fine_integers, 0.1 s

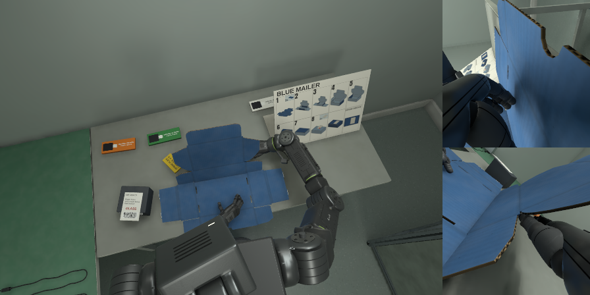R 506 -203 837, 6 32 -95, 11 94 32, 25, tips 43 87 65, 22 120 81, 3 129 85, -15 121 82, -33 101 74. L 325 -71 813, 79 3 -61, -8 99 -6, 71, tips 7 3 104, 13 -81 105, 3 -80 105, -10 -81 102, -23 -80 90. Base. Camera 90 -31 1947, 40 -4 -92, -17 -98 -3
50563,-20266,83719,1800,30544,5028,2542,4337,8678,6482,2223,12045,8130,314,12915,8515,-1457,12132,8207,-3325,10124,7416,32527,-7075,81332,-1253,22184,-254,7064,673,263,10391,1289,-8076,10532,301,-8046,10519,-1046,-8114,10212,-2286,-8026,8966,0,0,0

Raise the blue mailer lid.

44686,-20063,85860,61,31138,4234,2441,4528,8777,6207,2228,12123,8042,316,12916,8514,-1460,12140,8197,-3307,10286,7160,32434,-7059,80574,-1149,22320,-186,6887,2223,67,10490,2137,-8061,10528,342,-8037,10520,-1049,-8078,10214,-2300,-8158,8953,-10,-10,-3
